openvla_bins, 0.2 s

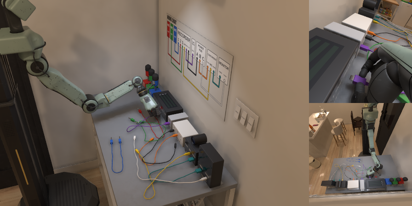R 20 83 1919, 35 76 55, 31 47 -83, 4, tips 23 39 128, 25 71 131, 8 54 76, -14 51 68. Base. Camera 1894, -1 -85 -52

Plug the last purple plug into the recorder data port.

130 127 129 128 128 128 0 128 128 128 128 127 127 128 128 128 128 129 127 128 128 128
